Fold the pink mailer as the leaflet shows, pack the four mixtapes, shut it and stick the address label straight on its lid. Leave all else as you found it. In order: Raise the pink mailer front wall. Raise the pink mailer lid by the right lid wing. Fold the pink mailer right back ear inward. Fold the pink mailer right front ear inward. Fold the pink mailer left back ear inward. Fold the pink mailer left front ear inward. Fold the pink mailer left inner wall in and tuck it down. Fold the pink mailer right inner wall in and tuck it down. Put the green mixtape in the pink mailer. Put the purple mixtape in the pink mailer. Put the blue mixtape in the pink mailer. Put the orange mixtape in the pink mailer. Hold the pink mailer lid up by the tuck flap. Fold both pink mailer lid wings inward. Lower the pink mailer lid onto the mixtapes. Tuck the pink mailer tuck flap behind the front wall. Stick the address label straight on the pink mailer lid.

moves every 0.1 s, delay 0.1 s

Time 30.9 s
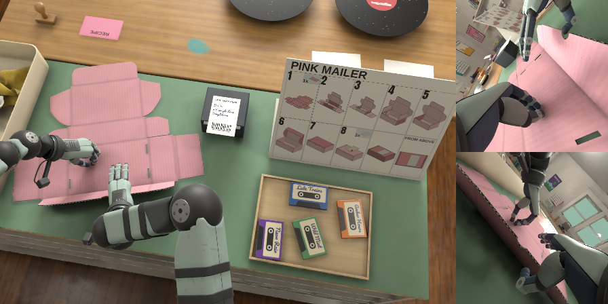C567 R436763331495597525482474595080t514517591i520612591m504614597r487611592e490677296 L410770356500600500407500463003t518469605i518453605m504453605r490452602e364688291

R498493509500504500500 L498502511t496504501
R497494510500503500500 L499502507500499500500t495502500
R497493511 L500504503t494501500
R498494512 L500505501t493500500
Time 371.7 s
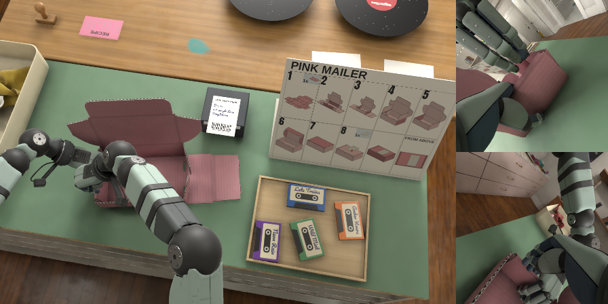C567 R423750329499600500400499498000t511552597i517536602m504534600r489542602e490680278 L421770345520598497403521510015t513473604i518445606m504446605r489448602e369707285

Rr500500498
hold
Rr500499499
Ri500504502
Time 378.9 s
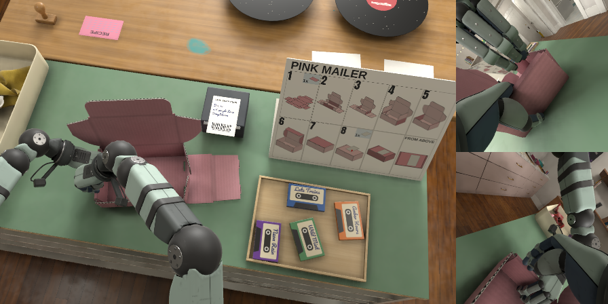C567 R423750329499600500400499498000t512546598i517536600m504535597r490542599e490680278 L421770345520598497403521510015t513473604i518445606m504446605r489448602e369707285

Rt498463508
Rt498462508
hold
Rt499462507
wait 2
Rt502484506i500500498m500495494
Rt501474506i500499498m500493492
Rt500467506i500499497m500493492
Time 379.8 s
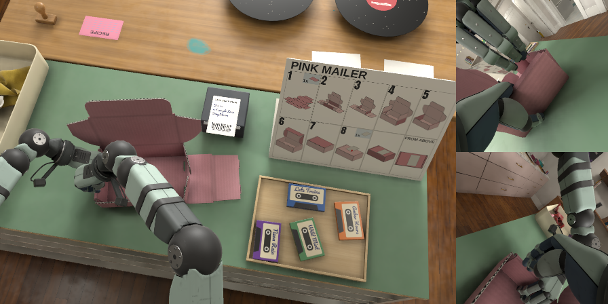C567 R423750329499600500400499498000t511544599i517534599m504532595r490542599e490680278 L421770345520598497403521510015t513473604i518445606m504446605r489448602e369707285

Rt498462507i500498497m500495493
Rt498463507i500499497
Ri500499497m500496494
Rt499464507i500499497m500496494
Ri500499497
Ri500499497
hold
Ri500499497
hold
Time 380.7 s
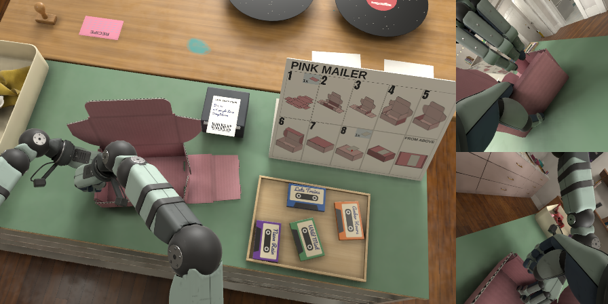C567 R423750329499600500400499498000t511542598i517530594m504529592r490542599e490680278 L421770345520598497403521510015t513473604i518445606m504446605r489448602e369707285

Rt501484506i501516509m500511507r499511503
Rt501482506i501521510m499523512r500510502
Rt501480506i501522509m499526511r500512502
Ri501525507m499527509r500512501
Rt499471507i501528507m499525509r500514500
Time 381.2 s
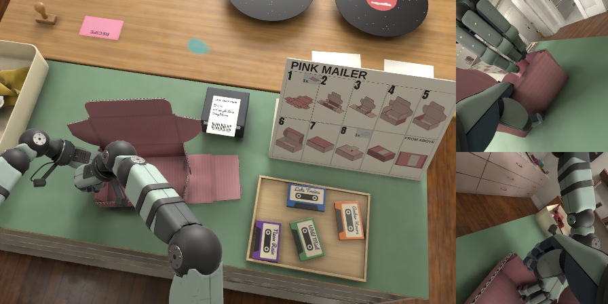C567 R423750329499600500400499498000t512546597i517537598m504536596r490554602e490680278 L421770345520598497403521510015t513473604i518445606m504446605r489448602e369707285

Rt498467508m499529510r500511500
Rt497460508i501532508m499533510r500512500
Rt498459508i502536508m499536510r500511500
Rt497455508i501537508m499537510r500512500
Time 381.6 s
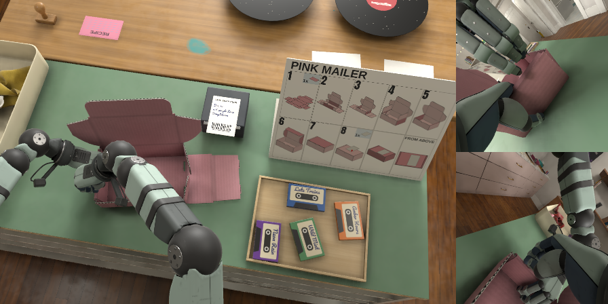C567 R423750329499600500400499498000t512546596i517538598m504540595r490569602e490680278 L421770345520598497403521510015t513473604i518445606m504446605r489448602e369707285

Rt498455509i501539508r500511500
Rt499454510i502546508m499545511r500512500
Rt497448508i502549507m499543512r500511500
Rt498448508i501548505m499546510r500508500
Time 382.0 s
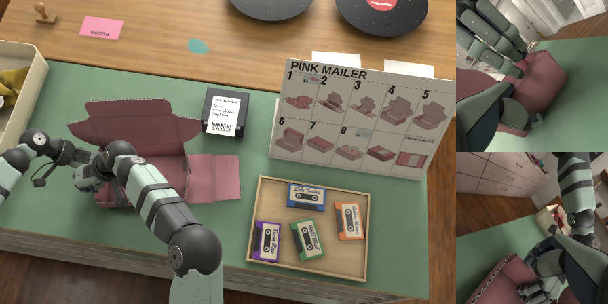C567 R423750329499600500400499498000t511549598i518543602m504543596r490584603e490680278 L421770345520598497403521510015t513473604i518445606m504446605r489448602e369707285

Rt500457500
Rt503481496i499507498m501512498
hold
hold
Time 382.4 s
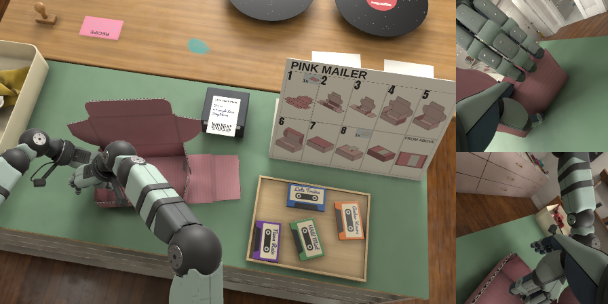C567 R423750329499600500400499498080t512493604i518586605m503588606r490590602e490680278 L421770345520598497403521510015t513473604i518445606m504446605r489448602e369707285

hold
hold
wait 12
Ri500499500m500494500r500496500
Ri500496501m500484501r500489502
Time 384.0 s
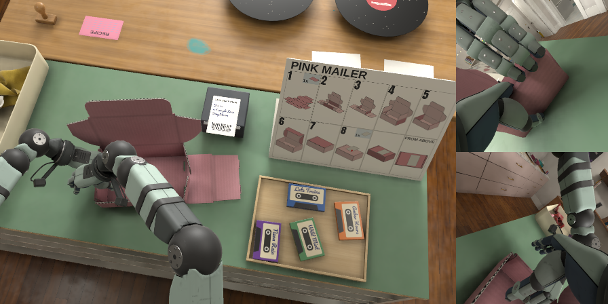C567 R423750329499600500400499498080t513489603i518588605m504589605r490589603e490680278 L421770345520598497403521510015t513473604i518445606m504446605r489448602e369707285

Ri500484504m499484501r499484503
Ri502484503m498489502r497484502
Ri502484502m500485498r498484500
Ri502484500m501485497r499484499
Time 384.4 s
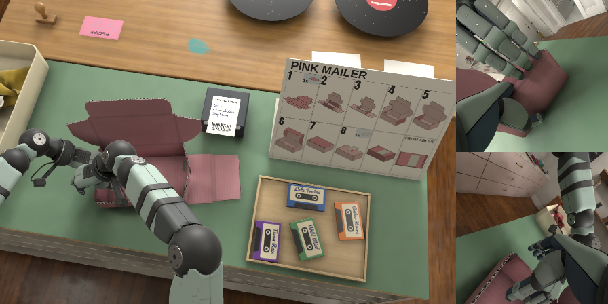C567 R423750329499600500400499498068t513489603i520570608m502571607r487570605e490680278 L421770345520598497403521510015t513473604i518445606m504446605r489448602e369707285

Ri500484499m501485496r501485498
Ri499484498m501486495r502485497
Ri498484496m500486494r502485496
Ri498485495m500487493r502486494
